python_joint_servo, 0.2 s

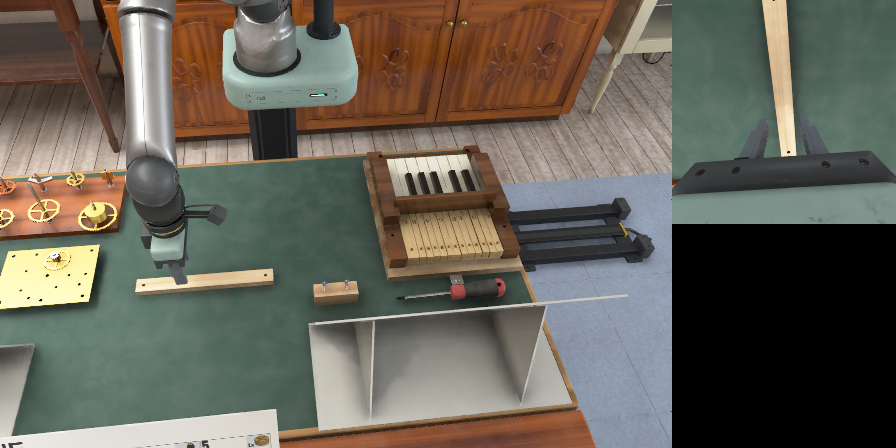R joints 32 51 24 81 -23 53 -92, 621 -181 60, -1 1 -100, 100 -1 -1, 42. Torso joints 495. Base. Camera 1243 6 891, -64 9 -76, 12 99 2
arm.servo_j([0.566, 0.896, 0.421, 1.419, -0.406, 0.922, -1.601])
arm.gripper.move(0.042)
torso.move(0.495)
base.move(0.000, 0.000, 0.000)

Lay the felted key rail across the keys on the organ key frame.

arm.servo_j([0.562, 0.911, 0.413, 1.425, -0.414, 0.895, -1.594])
